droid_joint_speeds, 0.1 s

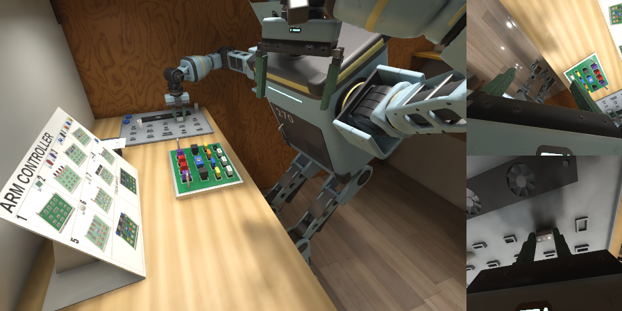R joints 112 92 -90 109 -93 82 -65, 389 -526 828, 0 0 -100, -99 14 0, 34. L joints 162 52 -84 114 -49 112 -78, 354 241 1160, 0 0 -100, 52 -86 0, 110. Torso joints 351. Base. Camera 630 556 1293, -38 -75 -54, -89 45 0

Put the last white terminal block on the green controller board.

[0.00, 0.00, 0.00, 0.00, 0.00, 0.00, 0.00, 0.82, 0.00, 0.00, 0.00, 0.00, 0.00, 0.00, 0.00, 0.00, 0.000, 0.000, 0.000, 0.00]
